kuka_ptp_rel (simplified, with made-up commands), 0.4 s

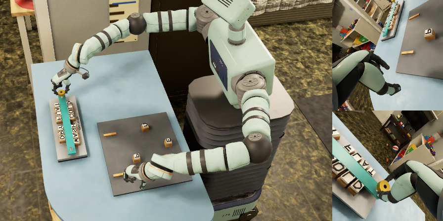R joints 89 36 -68 52 79 -65 56, 743 -152 71, 1 0 -100, 100 5 1, 14, tips 12 20 104, 12 57 105, 5 38 53. L joints 89 92 -90 92 138 -47 -26, 556 379 105, 0 0 -100, -74 67 0, 27, tips 12 -12 104, 13 -67 105, 5 -36 62. Torso joints 180. Base. Camera 764 1157 1308, -25 -65 -72, -96 28 8

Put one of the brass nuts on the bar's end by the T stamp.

R: PTP_REL {A1 -0.17, A2 -0.32, A3 -0.04, A4 -0.42, A5 -0.24, A6 0.36, A7 -0.17}
R: GRIP(0.0)
